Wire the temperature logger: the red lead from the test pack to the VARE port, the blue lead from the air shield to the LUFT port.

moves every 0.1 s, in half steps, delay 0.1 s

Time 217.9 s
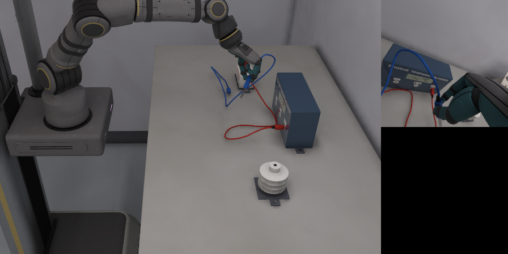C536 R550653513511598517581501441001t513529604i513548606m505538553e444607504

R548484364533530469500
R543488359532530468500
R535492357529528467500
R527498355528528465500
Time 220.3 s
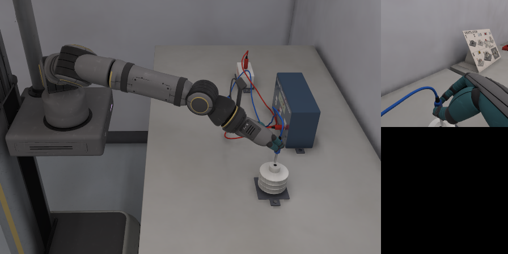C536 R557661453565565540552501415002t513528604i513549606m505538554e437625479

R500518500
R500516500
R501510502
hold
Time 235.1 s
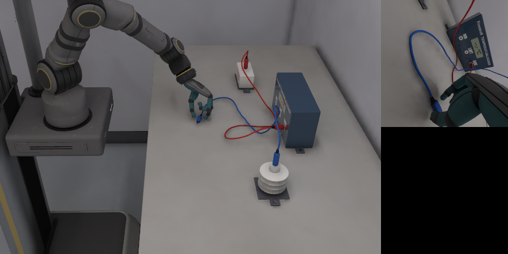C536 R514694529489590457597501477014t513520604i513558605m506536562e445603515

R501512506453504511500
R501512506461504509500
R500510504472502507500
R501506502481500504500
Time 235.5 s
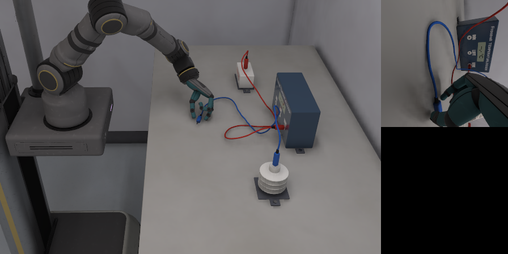C536 R514695530483575436597500475014t513520604i513558605m506536562e455610520

hold
hold
hold
Rt500502501i500497500
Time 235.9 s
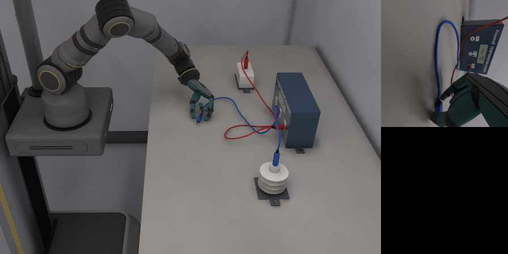C536 R514696530483571431597500475014t512520604i513558605m506536562e456611521

R498500497501502502500t500503500
Rt501508498i501491498m500500498
Rt502515496i502485496m500500497
Ri502486496
Rm500500497
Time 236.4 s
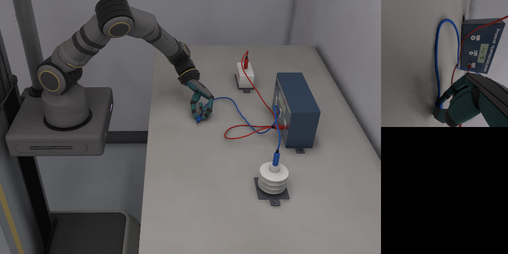C536 R513696530482571432597500474001t513528603i514549604m506536560e456611521

Rt500504499i500496499m500500497
Rt500501500i500499500
Rm500500497
Rt500502500i500497500
Rt500503500
Rm500501499
R502490499t501505499i501496499
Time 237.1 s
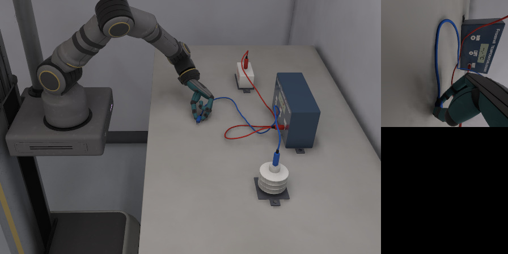C536 R513696530482571432597500474002t513528604i513549605m506536555e456611521

R502474499i501495499
R505448497500496500500e473476493
R513422495500492500500t500505499e458464492
R526410489500478500500e445458488
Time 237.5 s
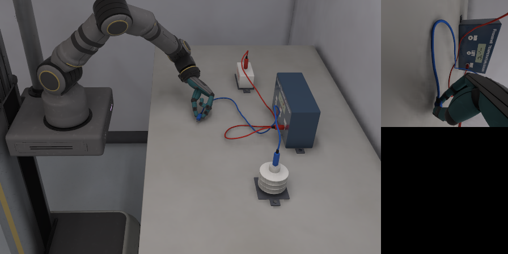C536 R514692530482571432597500475002t513528604i514549605m506537555e454609521

R542414485500462500500i501494498
R552434482500446500500
R554458482500434500500t501506499i501493498
R550480483500430500500t501508498i501492498m500500499
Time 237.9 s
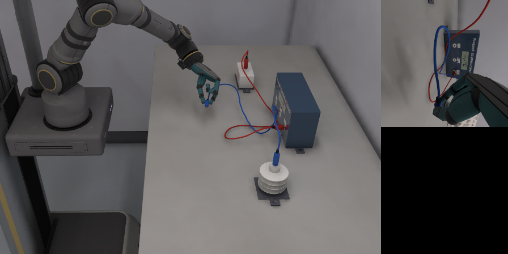C536 R521677528498571430600501497002t513528604i514549605m506537555e441601518

R546494483500428500500t501510497i501491497
R542500485500428500500t501511496i501490496
R540506486500428500500t501512496i502488495
R538510485502428499500t501513496i502487495m500500499e482502464
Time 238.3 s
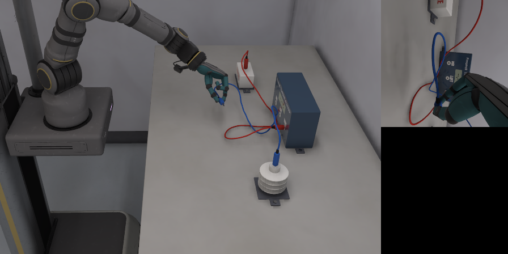C536 R530676525526571434593501538001t513529604i513549605m506537554e434598516

R538512485502428499500e492512447
R536514486503428501500e504526426
R538516485501428502500
R540518486500428500500
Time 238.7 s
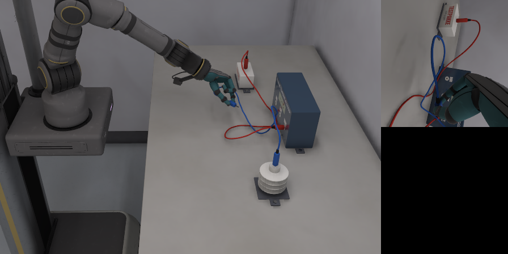C536 R537677524550571451570501572001t513529604i513549605m506537553e434601506

R544518484502428499500
R547520482502428499500
R551522484502428499500
R558526485500434500500
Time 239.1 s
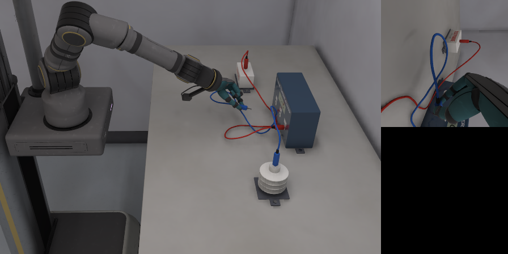C536 R544680523565571472539500592001t513529604i513549605m506537553e438608497

R565528488500440500500
R567526491500454500500
R564520495500470500500
R550512499500486500500
